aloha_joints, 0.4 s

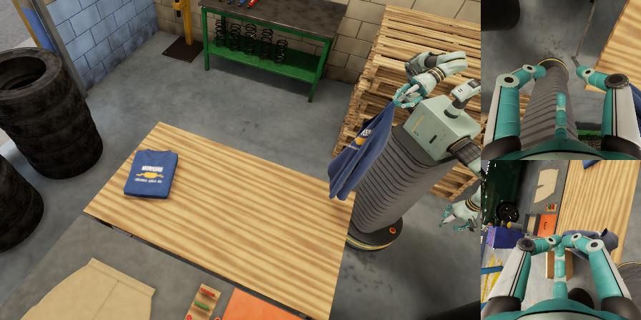R joints 147 -2 -91 48 -121 112 -1, 539 32 826, 79 1 -61, -59 -27 -76, 0, tips 0 -8 144, 6 7 144, -5 1 142. L joints 132 81 -106 114 -127 136 -17, 357 451 420, 8 0 -100, 100 0 8, 56, tips 0 36 147, 31 -18 147, -31 -18 147. Torso joints 477. Base. Camera 1486 634 1604, -25 -55 -80, -93 36 4
[2.312, 1.417, -1.856, 1.998, -2.219, 2.377, -0.294, 0.39, 0.000, 0.036, 0.147, 0.031, -0.018, 0.147, -0.031, -0.018, 0.147, 2.574, -0.042, -1.596, 0.845, -2.115, 1.954, -0.026, 0.00, 0.000, -0.008, 0.144, 0.006, 0.007, 0.144, -0.005, 0.001, 0.142, 0.477, 0.000, 0.000, 0.000]

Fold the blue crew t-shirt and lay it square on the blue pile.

[2.310, 1.417, -1.855, 2.000, -2.217, 2.374, -0.291, 0.40, 0.000, 0.036, 0.147, 0.032, -0.018, 0.147, -0.032, -0.018, 0.147, 2.574, -0.040, -1.596, 0.848, -2.116, 1.954, -0.025, 0.26, 0.000, 0.020, 0.123, -0.025, -0.015, 0.111, 0.026, -0.015, 0.112, 0.477, 0.000, 0.000, 0.000]
